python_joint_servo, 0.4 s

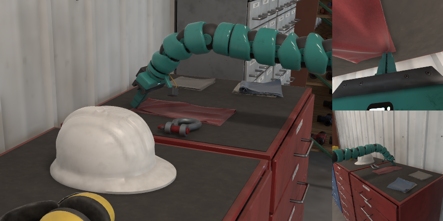R joints 82 31 -19 1 -5 -20 11, 587 -852 22, 34 -48 -81, 81 58 0, 2. Torso joints 867. Camera 1074 579 458, -36 -89 -29, -93 38 1
arm.servo_j([1.432, 0.535, -0.326, 0.023, -0.095, -0.357, 0.193])
arm.gripper.move(0.002)
torso.move(0.867)

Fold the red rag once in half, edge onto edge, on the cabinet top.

arm.servo_j([1.437, 0.533, -0.329, 0.024, -0.097, -0.356, 0.193])
arm.gripper.move(0.000)
